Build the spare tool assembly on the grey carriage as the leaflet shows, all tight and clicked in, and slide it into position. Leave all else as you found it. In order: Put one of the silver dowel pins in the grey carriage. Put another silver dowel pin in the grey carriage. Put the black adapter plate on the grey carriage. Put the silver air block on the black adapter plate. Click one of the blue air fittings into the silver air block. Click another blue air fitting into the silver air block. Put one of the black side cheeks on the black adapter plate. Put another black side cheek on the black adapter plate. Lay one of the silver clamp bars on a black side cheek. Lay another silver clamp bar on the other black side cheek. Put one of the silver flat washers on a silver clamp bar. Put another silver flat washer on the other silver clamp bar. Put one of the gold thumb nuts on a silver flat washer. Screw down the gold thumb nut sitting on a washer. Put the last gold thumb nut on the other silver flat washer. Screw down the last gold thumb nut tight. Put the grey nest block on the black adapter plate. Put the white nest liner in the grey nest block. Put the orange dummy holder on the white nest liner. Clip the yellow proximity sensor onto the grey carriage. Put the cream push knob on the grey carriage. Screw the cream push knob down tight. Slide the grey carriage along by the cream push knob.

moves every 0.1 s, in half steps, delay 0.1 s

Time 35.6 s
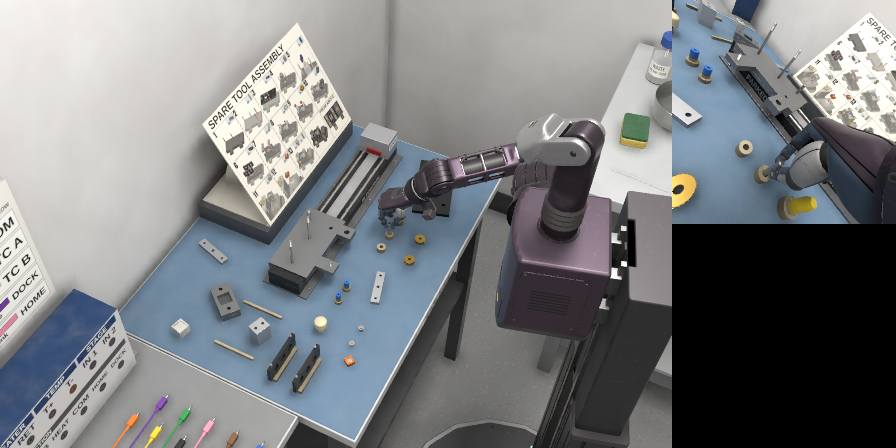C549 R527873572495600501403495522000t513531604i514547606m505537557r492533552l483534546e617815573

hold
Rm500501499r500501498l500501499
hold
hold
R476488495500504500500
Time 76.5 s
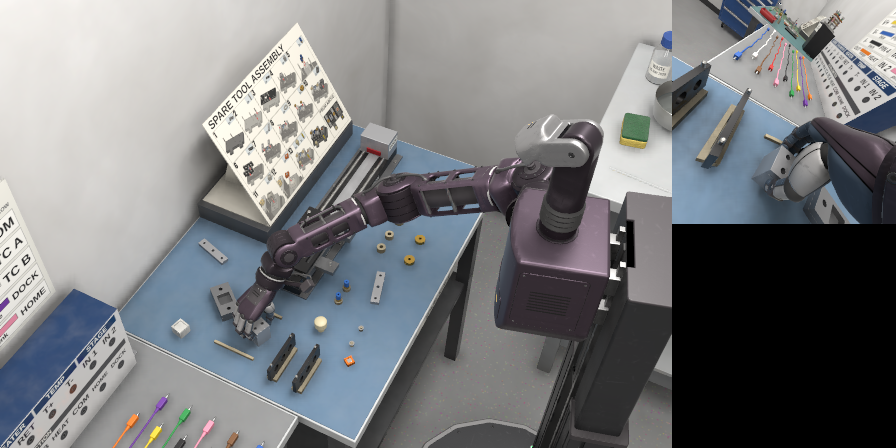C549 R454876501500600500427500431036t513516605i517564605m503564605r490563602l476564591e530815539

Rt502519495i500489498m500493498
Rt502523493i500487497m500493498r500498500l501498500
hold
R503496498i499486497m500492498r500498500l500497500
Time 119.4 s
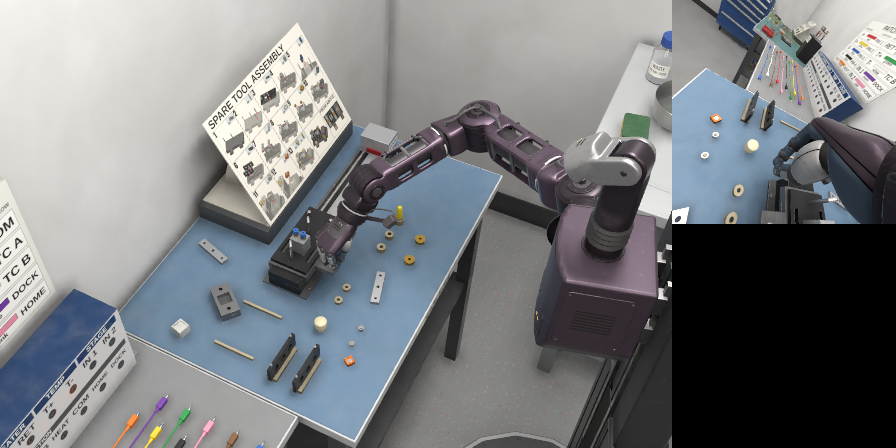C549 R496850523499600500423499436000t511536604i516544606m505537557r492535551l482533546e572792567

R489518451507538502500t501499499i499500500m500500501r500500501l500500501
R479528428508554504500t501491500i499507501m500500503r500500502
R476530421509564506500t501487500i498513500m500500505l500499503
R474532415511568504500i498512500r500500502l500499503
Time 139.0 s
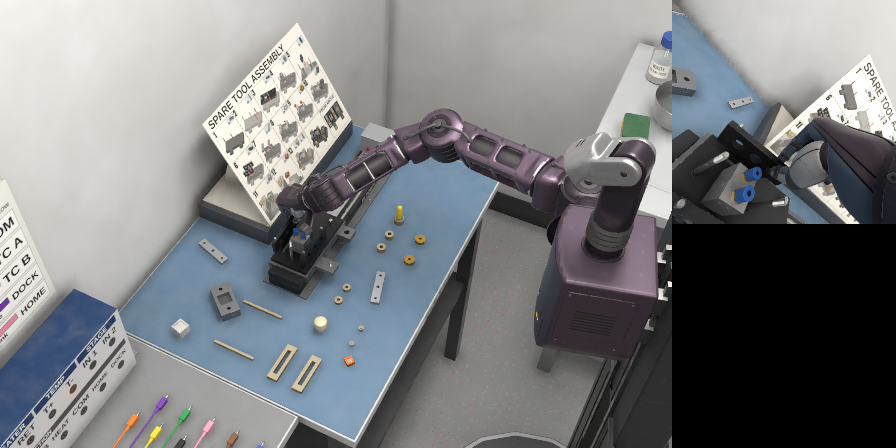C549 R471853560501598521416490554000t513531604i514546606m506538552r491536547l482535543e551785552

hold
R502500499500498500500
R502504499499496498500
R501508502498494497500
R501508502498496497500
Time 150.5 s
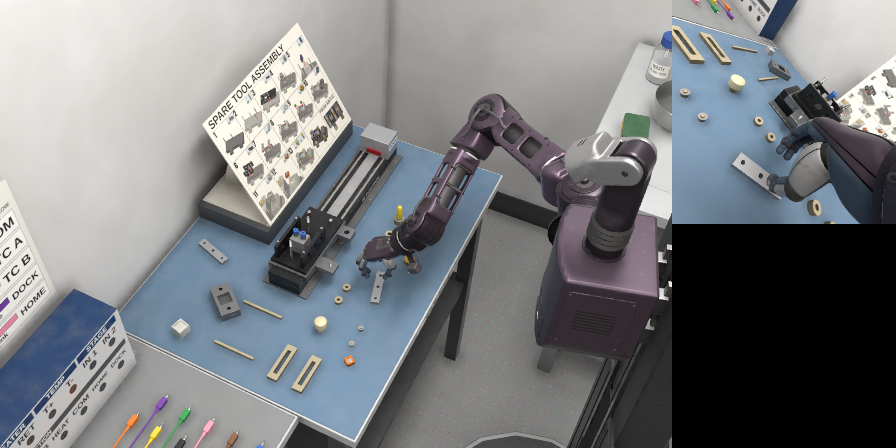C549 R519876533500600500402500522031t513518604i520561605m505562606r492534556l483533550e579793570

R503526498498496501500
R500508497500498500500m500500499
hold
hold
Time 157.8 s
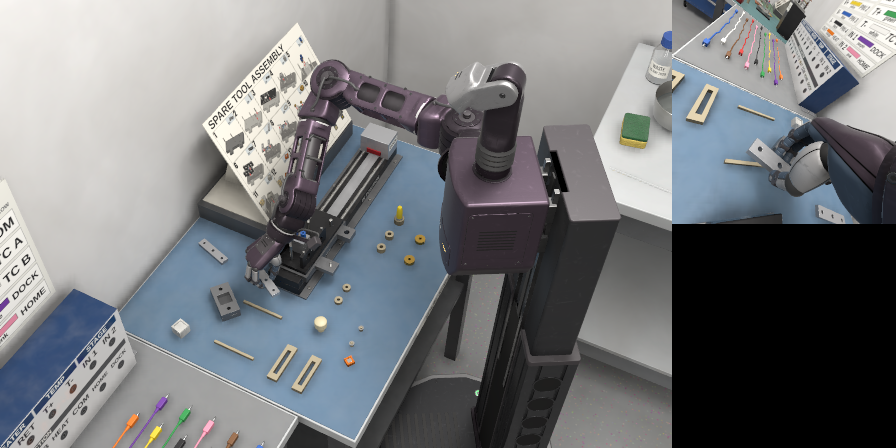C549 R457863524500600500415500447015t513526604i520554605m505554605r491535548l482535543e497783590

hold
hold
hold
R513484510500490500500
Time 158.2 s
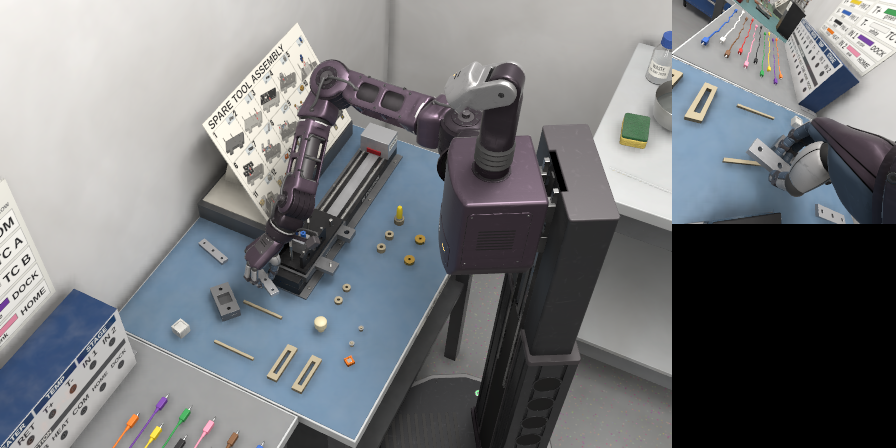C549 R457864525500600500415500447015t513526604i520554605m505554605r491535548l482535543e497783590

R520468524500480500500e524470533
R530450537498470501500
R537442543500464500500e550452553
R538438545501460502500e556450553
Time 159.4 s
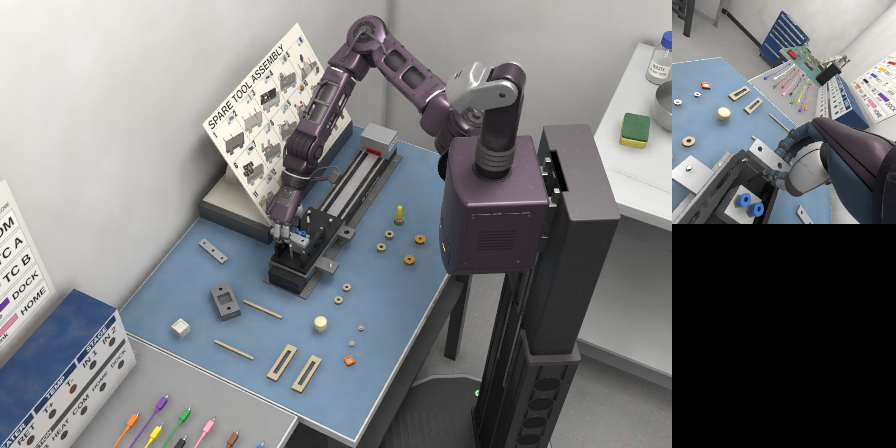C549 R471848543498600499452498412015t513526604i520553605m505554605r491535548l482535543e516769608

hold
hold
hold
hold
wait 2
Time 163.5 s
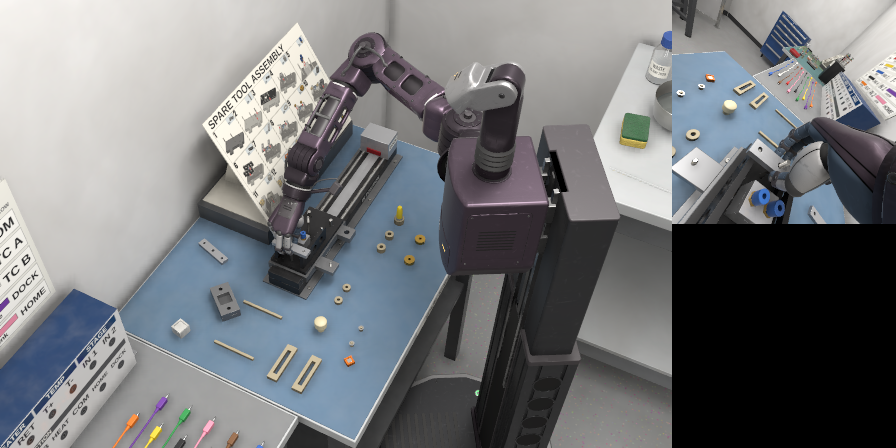C549 R471857542499600498452498413018t512524604i520555605m506555605r491536547l482535543e517781609

hold
Rt500499500r500500501l500500501
Rt500499500r500500503l500499503
Rt500498500r500499503
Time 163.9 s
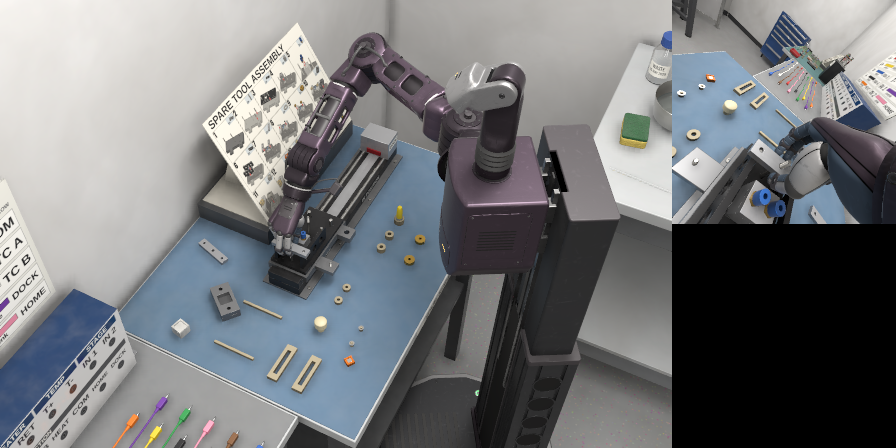C549 R471857542499600498452498412022t512522604i521557605m506557605r491535549l482534545e517781609

Ri499501500r500499505l501499504
R501498497m500501501r500499504l500500503
R501492497r500500504
R501484497r500500502l500500501
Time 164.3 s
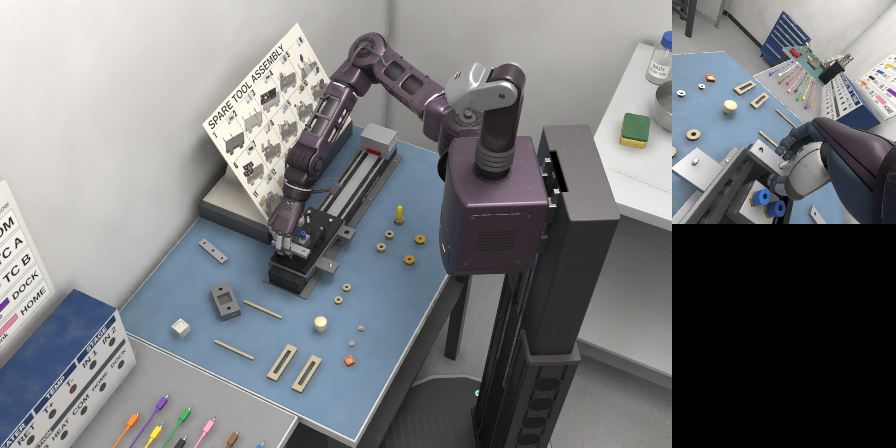C549 R471856542499600498452498412024t512521604i520558605m506558605r491534554l482534548e517781609

R502470499r500500502l500500501
R502460499
R501460497
R501468497
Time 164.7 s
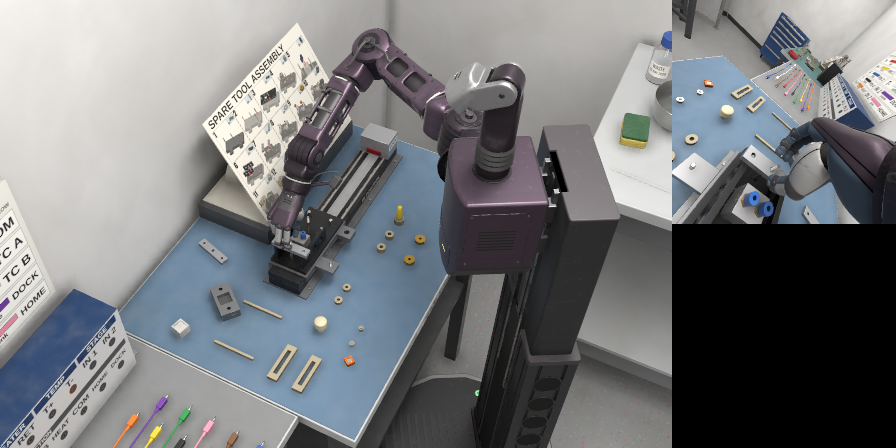C549 R471849542499600498452498412024t512521604i520558605m506558605r491534556l481534549e519778611

R501480497
hold
hold
hold
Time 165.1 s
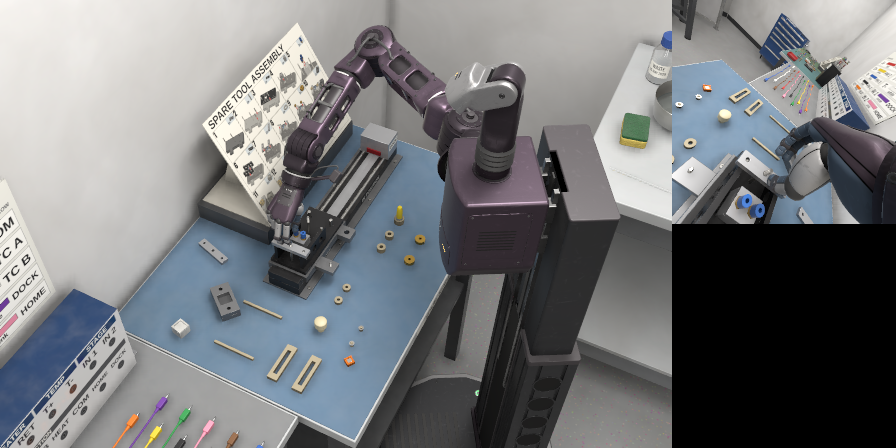C549 R471847542499600498452498412024t512521604i520558605m506558605r491534556l481534549e520777611

hold
Rt500498501i500503501
Rt500487502i501517500m500509500r500499504l501499501
Rt500468498i500535495m499523499r499508525l501499513
Rt499458491i498542489m498543491r496539541l498517535
Rt499462485i497535485m498539488r498569530l493552533
Rt499477486i498520488m498530486r499568507l491571507
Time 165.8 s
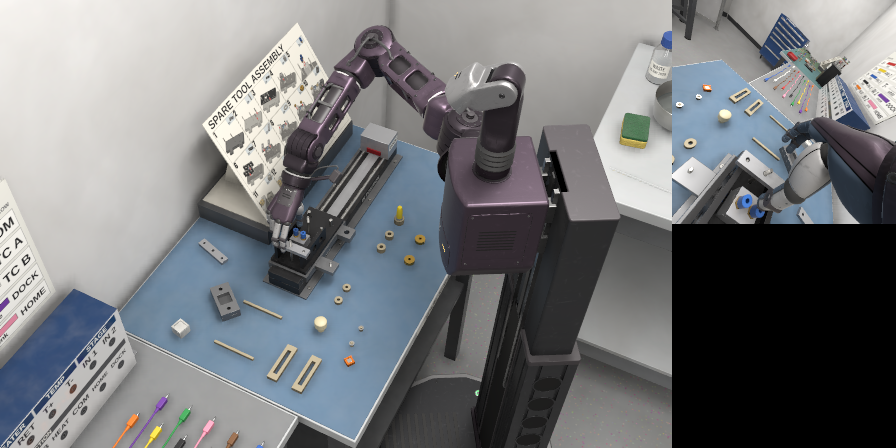C549 R471847542499600498452498412081t511480599i518601596m504597600r489567598l480549584e520777611

Rt501489491m499514491l492555488
Rr501517491l498526482
Rt501498498l501507492
R490504502500510500500t501506506i500488509m500488509r500489509l504490509
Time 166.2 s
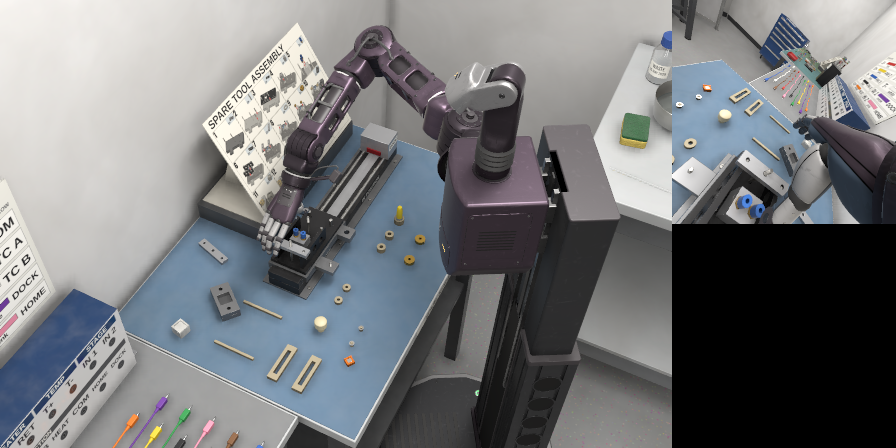C549 R471847542499600498452498412081t512469590i518610590m503610591r490609588l473603572e520777611

R470512510501530502500t500512509r500489509
R450520516501548502500t500511508i500488509m500488509r500488509l501495505
R439524520503558501500t500508504i500495503m500495503l500499501
R435526522503562501500t500504502i500496502m500496502r500496502
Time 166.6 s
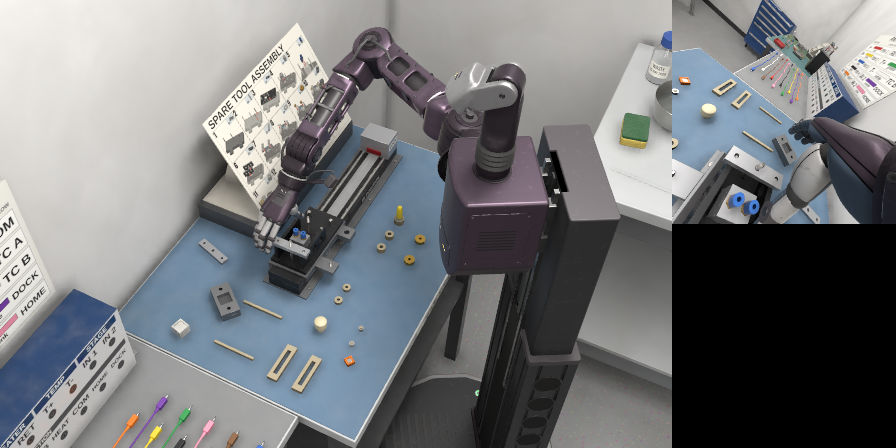C549 R464850545498600499433498426081t512480598i518598599m503598600r490598598l477593582e518780610

R432528523503566503500i500499500m500499500r500498501
R430528524503566503500t500497498i500496502m500498501
R430528524505566502500t500494497i500499501m500499501e465528471
R432528523505568502500t500502501e460528464
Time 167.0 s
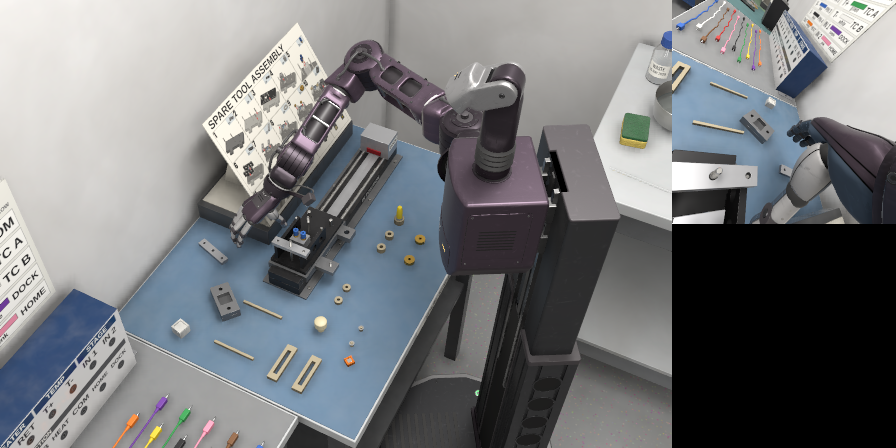C549 R449856551498600502406499467081t513480598i518594601m503595602r490596599l476594582e512786605

R432528523505568502500t500506503i500499500e458528459
R434530522505566502500t500502501i500501500e455530451
R434532522505566502500t500502501i500499501m500499501
R437538521504566500500t500507502i500495502m500497501
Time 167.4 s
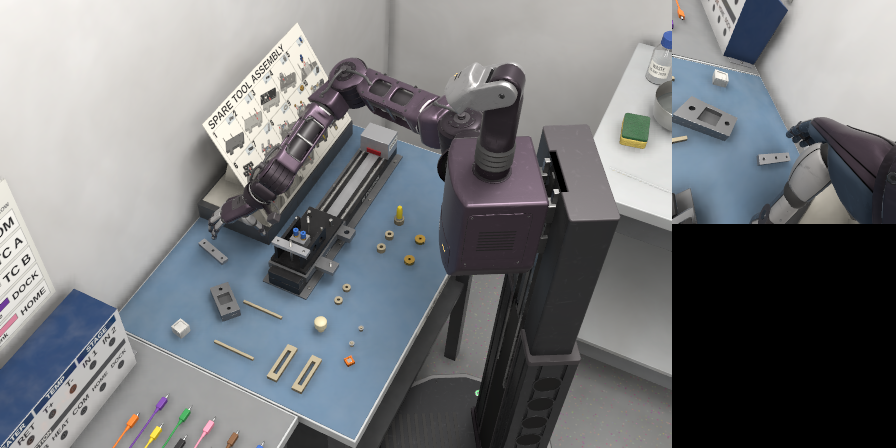C549 R437862555499600505400499506081t513483600i518594601m503595602r490595599l476594582e503792595

R439542520504566500500t500501501i500500499m500501500
R445546518504564500500t500499500i500502499m500501500
R455550516504560499500
R470550510504552499500
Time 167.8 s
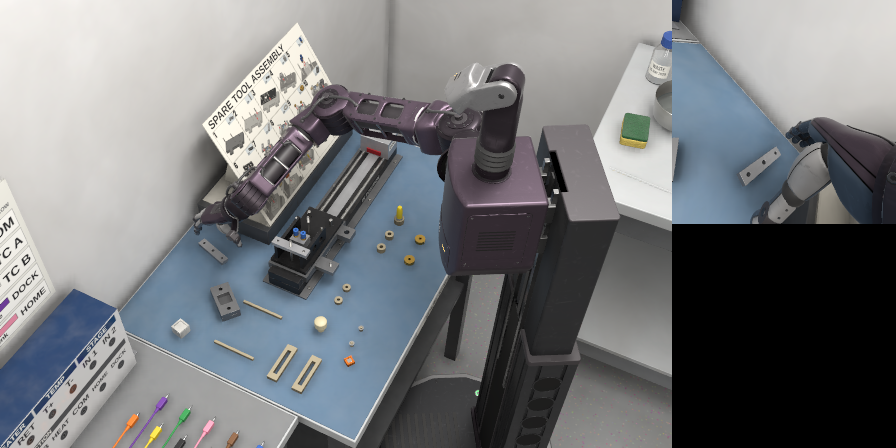C549 R425871559503600506413499549081t512485601i518594601m503595603r490595599l476594582e494800580

R485544506504544499500
R496532501503530501500
R500516500503516501500
Re496498489
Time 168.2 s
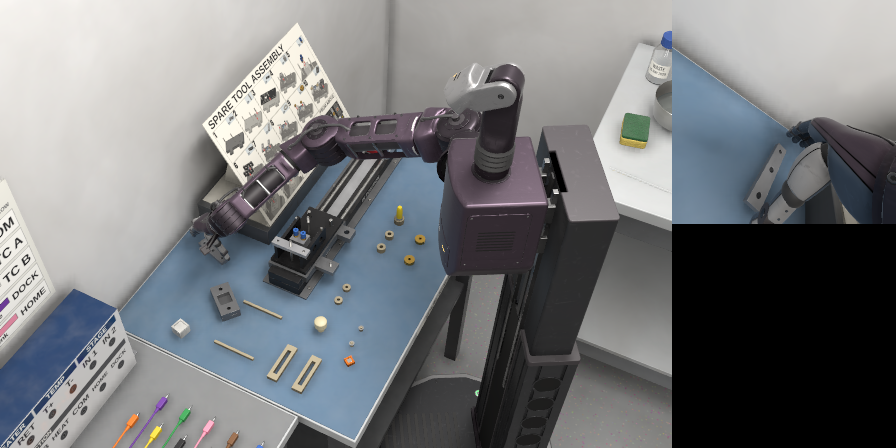C549 R422879561505600507429499570081t512484601i518595601m503595603r490595599l476594582e491806570

hold
hold
hold
hold
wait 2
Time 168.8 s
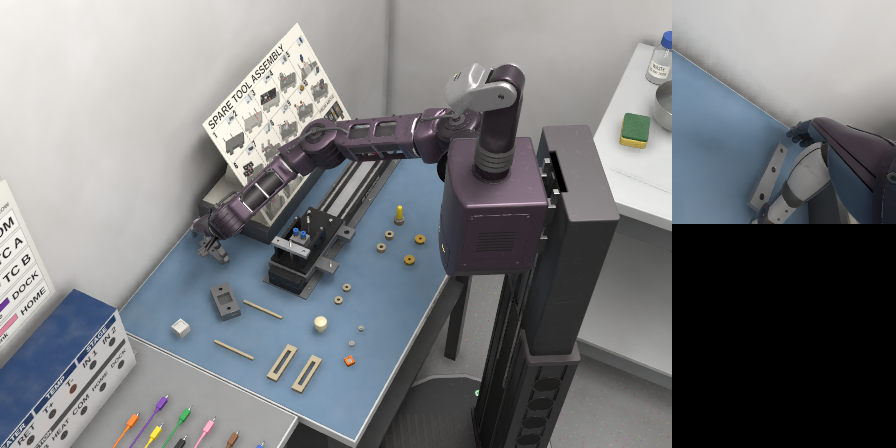C549 R421879561505600507429499571081t512484601i518595601m503595603r490595599l476594582e491805569

R502496499
hold
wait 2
R503510501500498500500
R503518503
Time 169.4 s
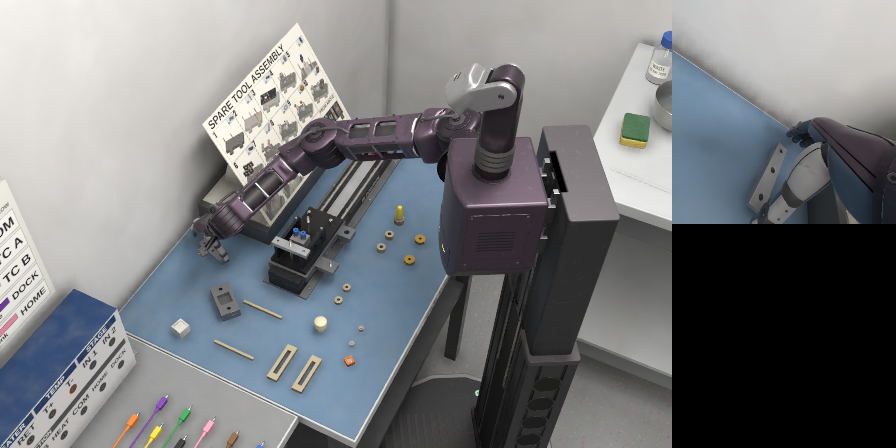C549 R421879561505600507429499571081t512484601i518595601m503595603r490595599l476594582e491805569

R503520501
R502514499
R501510497
R501506497
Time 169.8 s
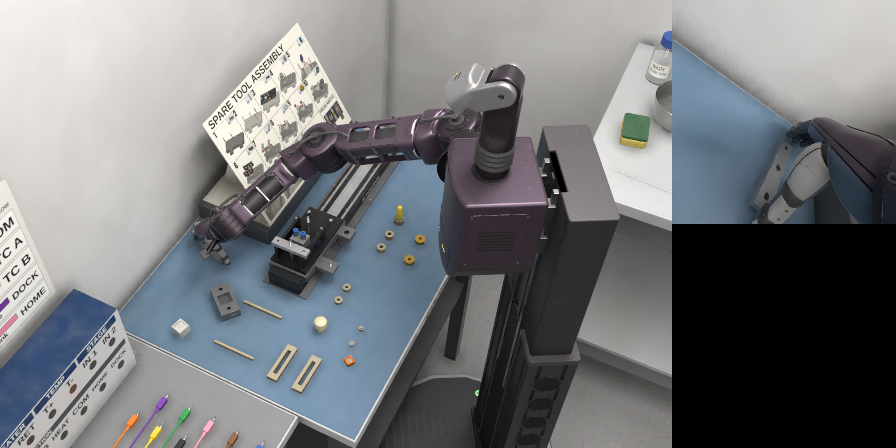C549 R422883561506600507429499570081t512484601i518595601m503595603r490595599l476594582e491808568

hold
hold
hold
Rt500512504i500488504m500487502r500488503l500492505
Rt500505502i500497501m500498501r500493503l500494504
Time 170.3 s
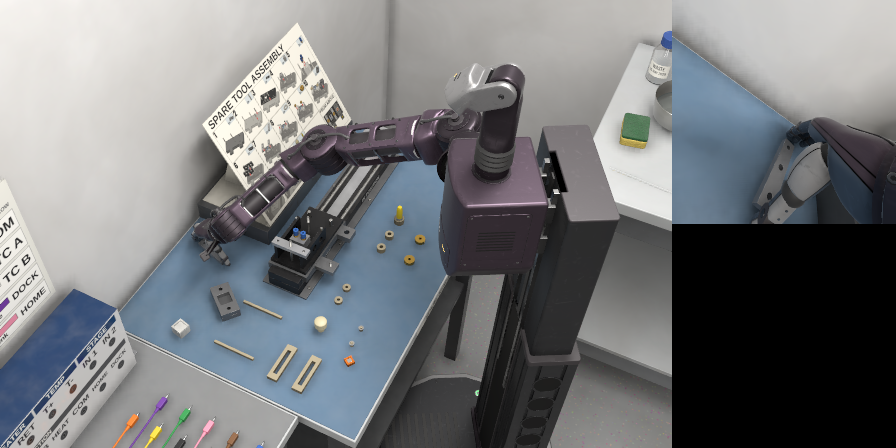C549 R421883561506600507429499570081t512489602i518589603m503589604r490590601l476589585e491808567

Rt500510502i500496501m500498500l500495503
Rt500499499i500503499m500496501r500496501l500496502
Rt500507501i500498501m500492501r500496500
Rt500514503i500492503m500490502
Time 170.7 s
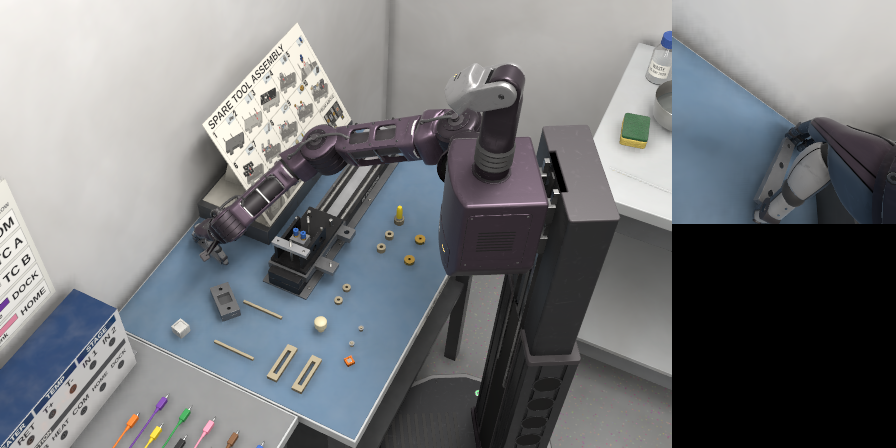C549 R421883562506600507429499570081t513490602i518591603m503588604r490585602l476585587e491808567

R502496499t500519503i500491502l500499501
R502492499
R502488499t500518503m500491501
R501482497t500517502
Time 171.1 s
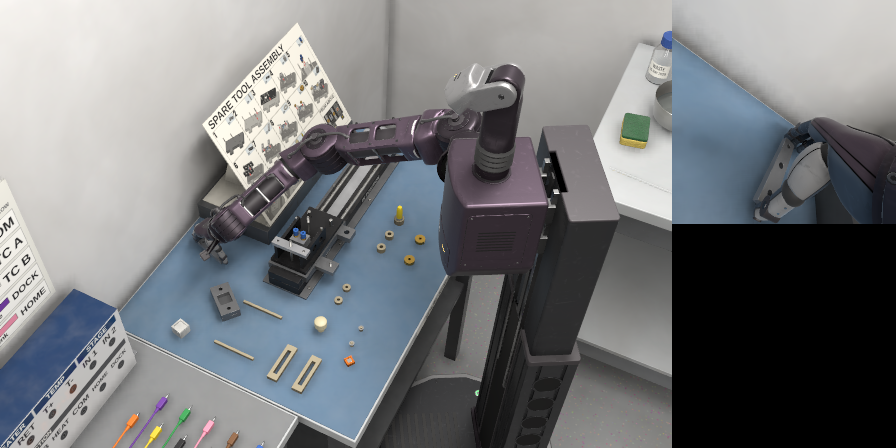C549 R421882562506600507429499570081t513493603i518589603m503588605r490584602l476584588e491807568

R503478497i499493502
R503474497
R502478499
hold
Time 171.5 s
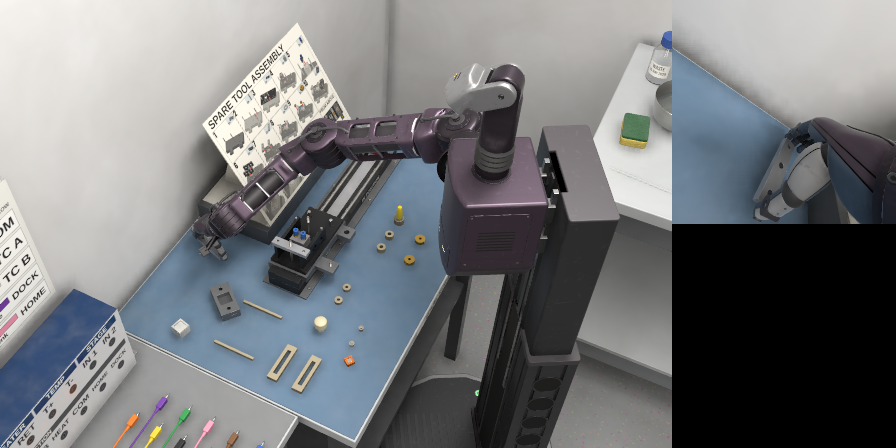C549 R422878562505600507429499570081t513493603i517589603m503588605r490584602l476584588e491805570

hold
Ri500492502
R503498497
hold
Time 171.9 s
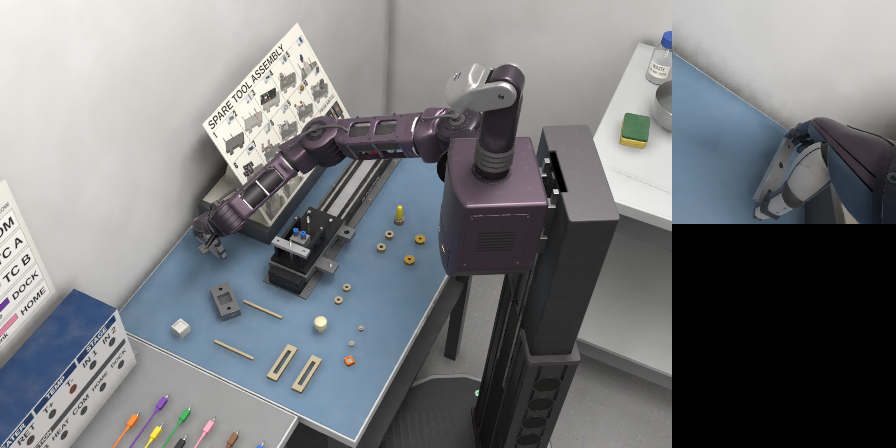C549 R422878561506600507429499570081t513493604i517589603m503589605r490584602l476584588e491805570

hold
R502476499500492500500t498516502i501491503
R502454499500482500500
R502434499500476500500
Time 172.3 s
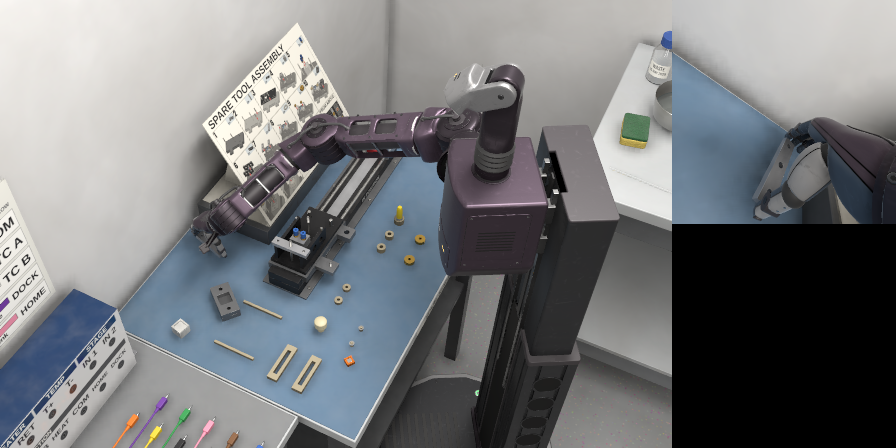C549 R421874561505600507425499566081t512493604i518589604m503589605r490584602l476584588e492802574

R504430499500472500500e508452546
R501432497500474500500
R501438497500476500500
R503450497500480500500
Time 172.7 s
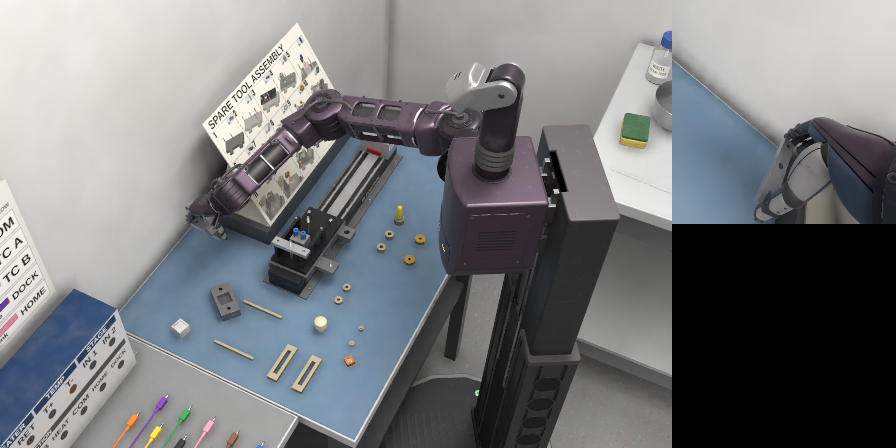C549 R421861562503600508414499552081t511493604i518589604m503589605r490584602l476584588e493794582

R502458499500484500500t501517502i499492502m501490500
R502474499500490500500
hold
hold
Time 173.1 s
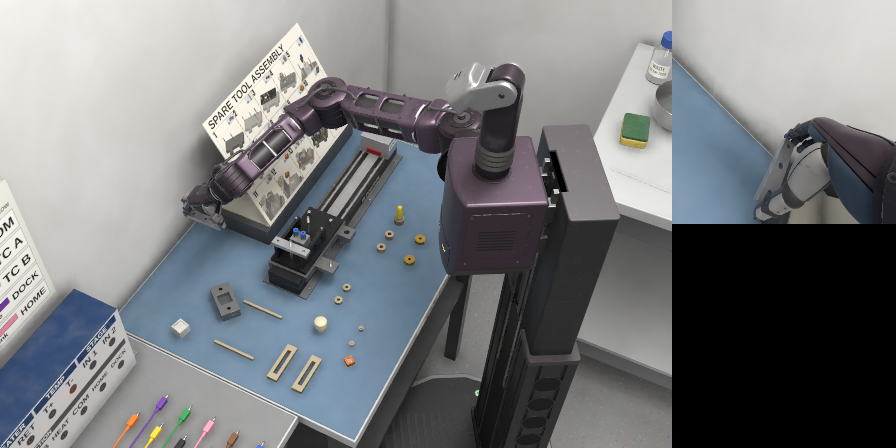C549 R421855562503600509411499545081t512493604i518589604m504589604r490584602l476584588e495791585

hold
B498502500
B491508500
B480518500
B469527500
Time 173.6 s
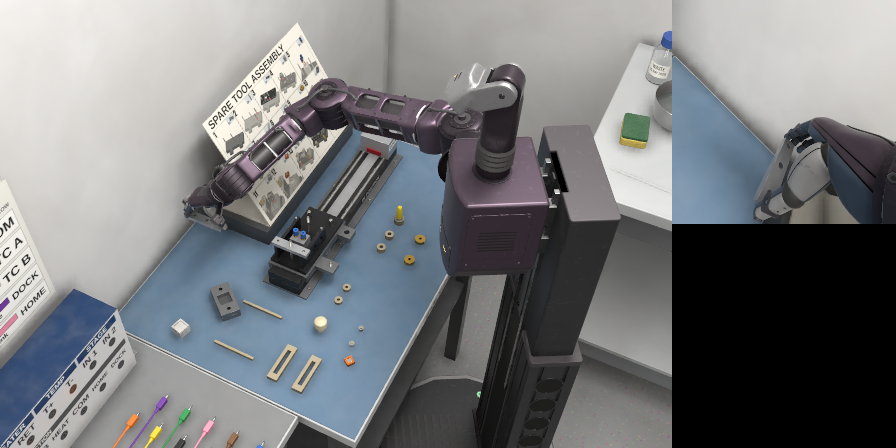C549 R424856559503600508411499545081t512493604i518589604m504589604r490584602l476584588e498791582

B461535501
B455540501
B452543501
B451544500
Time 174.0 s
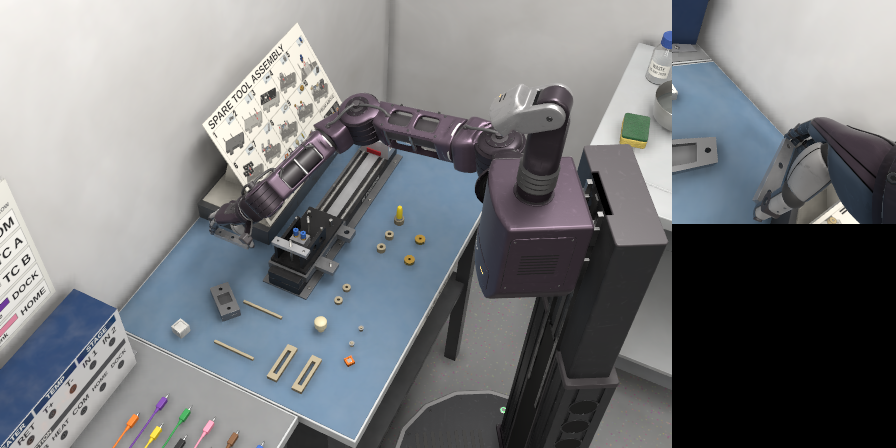C549 R443855543503600509411498545081t512493604i518589604m504589604r490584602l476584588e516791567

B453542500
B457538500
B464531501
B473524500
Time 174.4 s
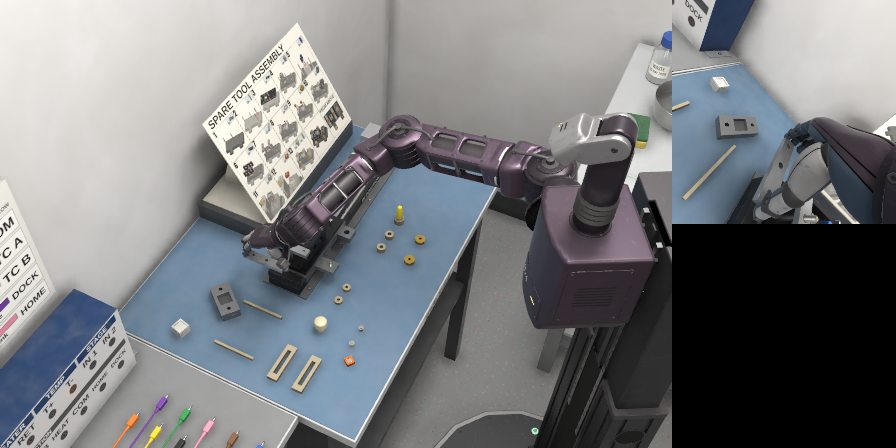C549 R462855527502600509410498545081t512493604i518589604m504589604r490584602l476584588e534791552

B484514500
hold
hold
hold
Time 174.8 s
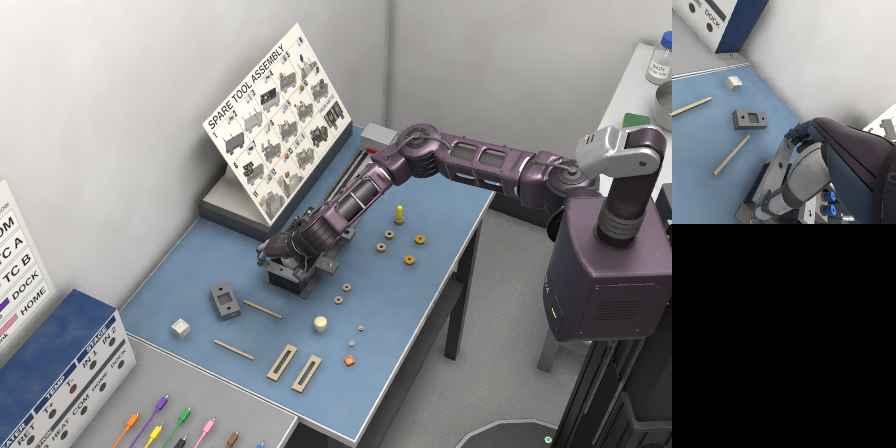C549 R466855525503600509410498545081t512493604i518589604m504589604r490584602l476584588e538791548

hold
hold
R510476503
R512462519t501516502i499491502m500490501
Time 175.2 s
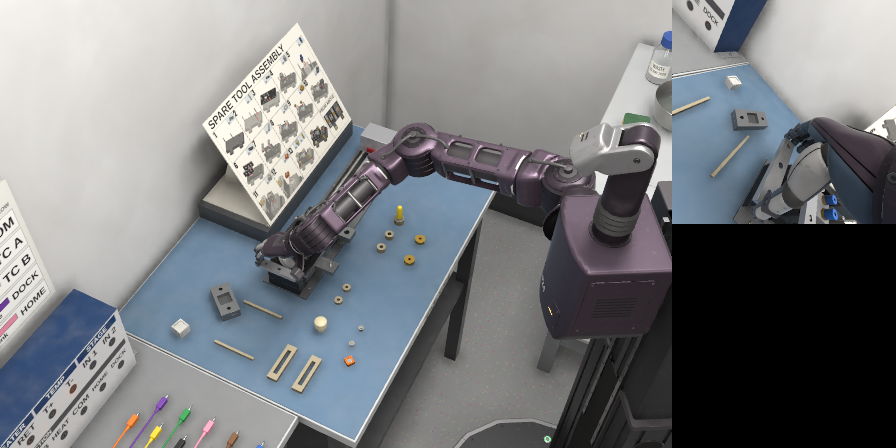C549 R466853525503600509410498544081t512493604i518589604m504589604r490584602l476584588e539790549

R520456546
R530462565502500499500
R539472581
R541480587502500499500
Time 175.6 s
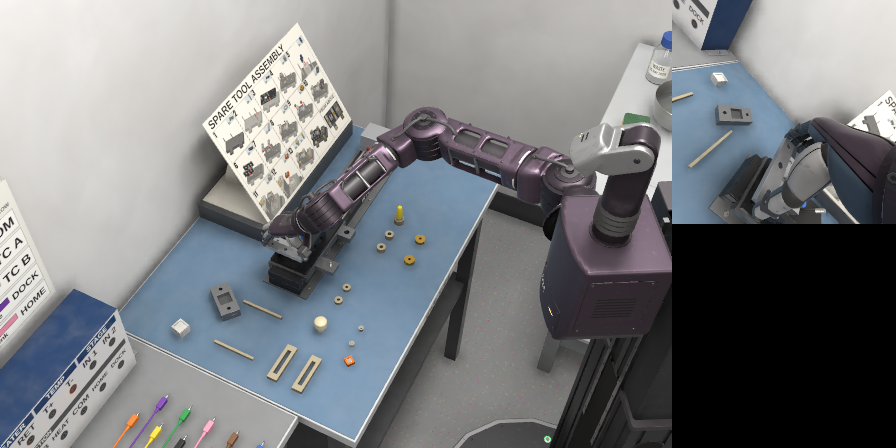C549 R471847537503600509410498544081t513493604i517589604m503588605r490584602l476584588e546786559

R540488583e551484553
R537490576501500497500
R532496565
R526500554
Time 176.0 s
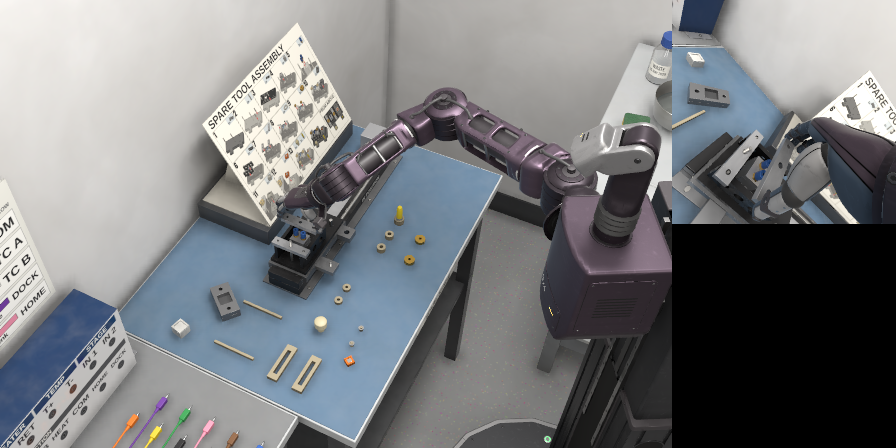C549 R478845553504599510410499544081t513493604i517589604m503588605r490584602l476584588e556784569

R520510539502500499500t498516502i501491502m500491501
R514518525
R507514512
R503506503
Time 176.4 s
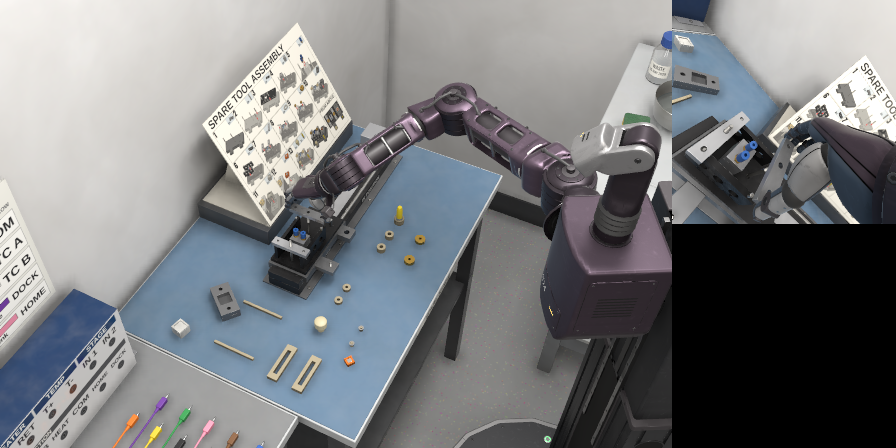C549 R481848559504599510410499544081t512493604i518589604m503589605r490584602l476584588e560785571

hold
hold
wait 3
R499500498
R498504501501502502500t501517502i499491502
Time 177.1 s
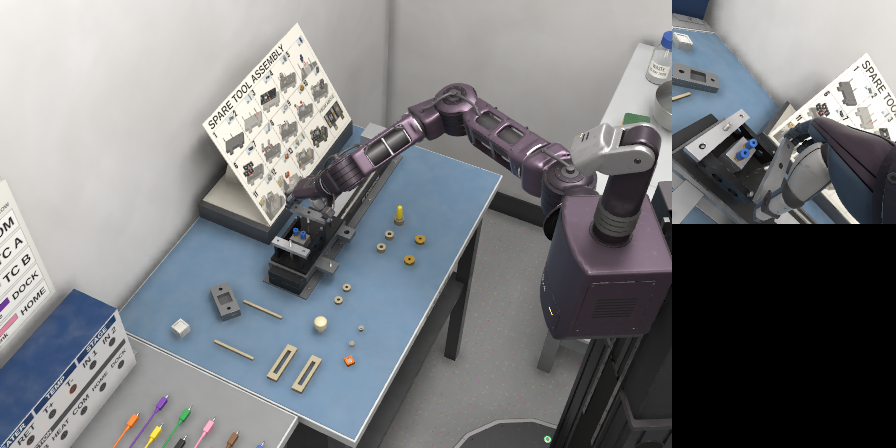C549 R481848559504599510410499544081t512493604i518589604m503588605r490584602l476584588e559785571

R496506501
R498506501
R500504500500502500500
R502506499
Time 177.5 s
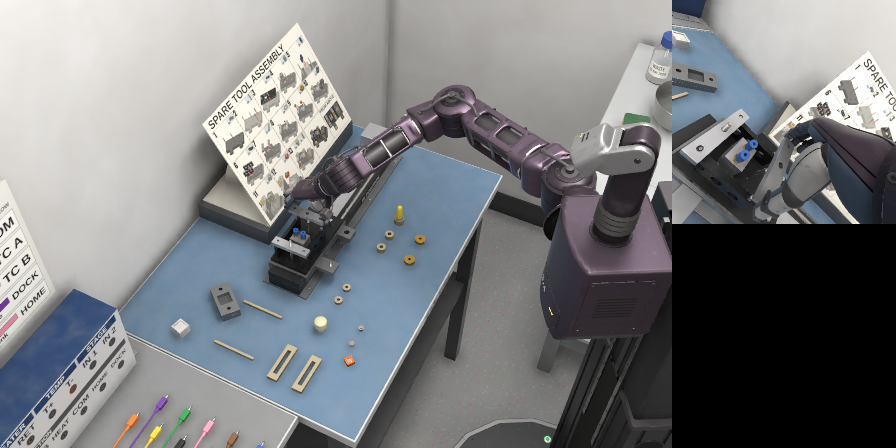C549 R480850560504599510411498545081t513493604i518589603m503589605r490584602l476584588e559786571

R501508497
R501512497
R502498499
hold
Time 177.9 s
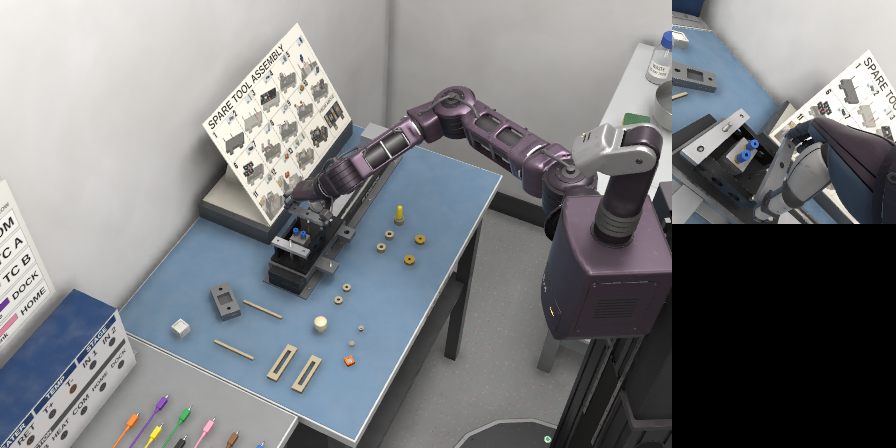C549 R480850560504599510411498546081t513493604i517589603m503589604r490584602l476584588e559786571

hold
Rt499516502
hold
hold
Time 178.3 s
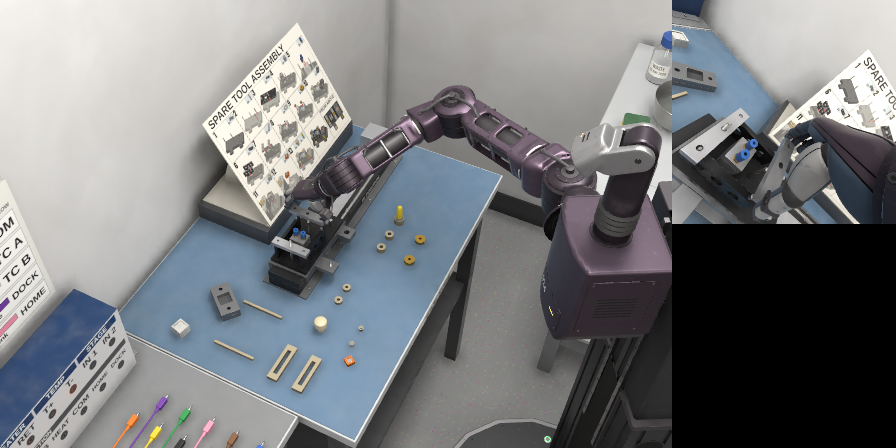C549 R480850560504599510411499546081t513493604i517589603m503589605r490584602l476584588e559786571

R501496497
R501494497
hold
hold
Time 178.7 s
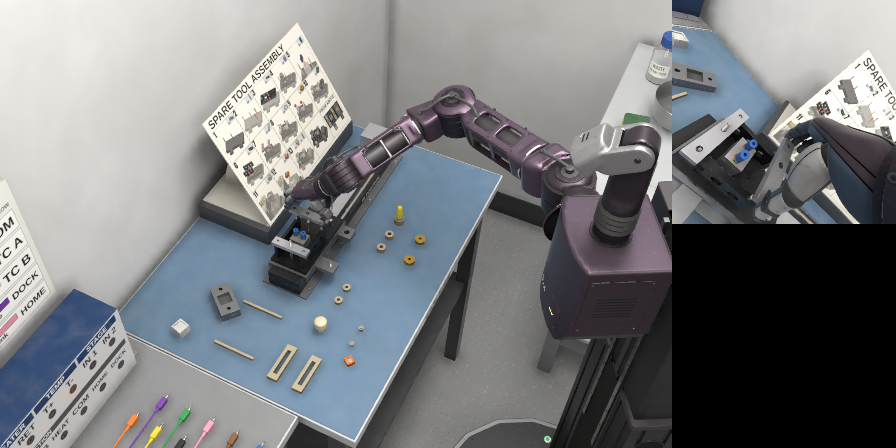C549 R480849560504599510411499546081t513493604i517589603m503589605r490584602l476584588e559786571

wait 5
R501500497500498500500
R501502497
R502506499
R502508499t498516502i500490503m501491501
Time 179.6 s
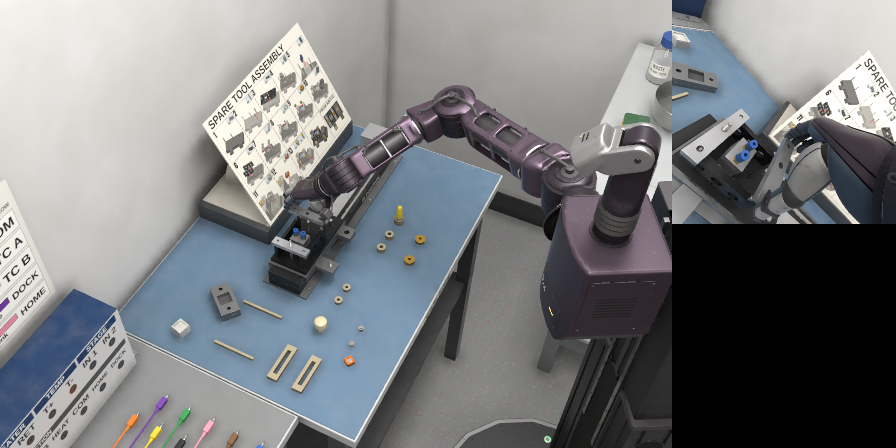C549 R480850560504599510411499545081t513493604i517589603m503589605r490584602l476584588e559786571

R502510499
R502498499
hold
hold
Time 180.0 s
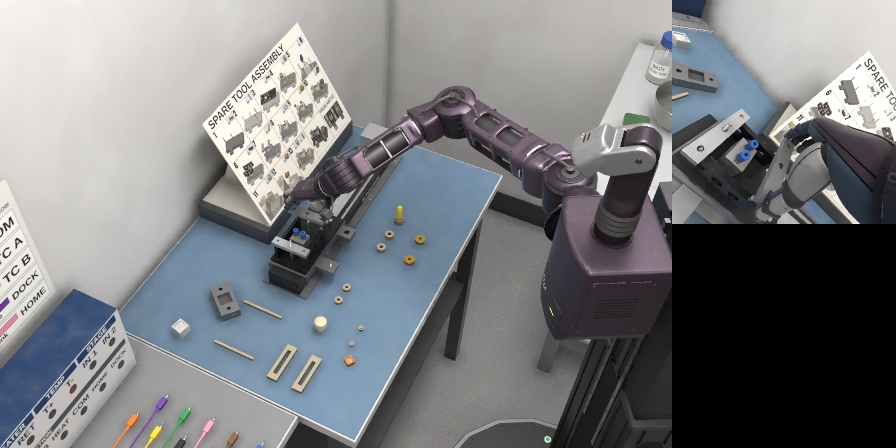C549 R480850560504599510411499545081t511493604i518589604m504589605r490584602l476584588e559786571

hold
Rt501516502
hold
R501498497
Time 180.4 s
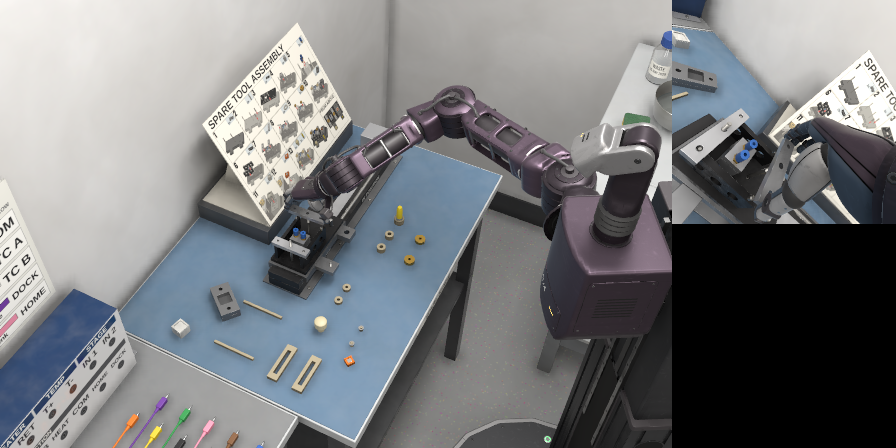C549 R480850560504599510411499545081t511493604i518589604m504589605r490584602l476584588e559786571

R503496497
R501494497
hold
hold
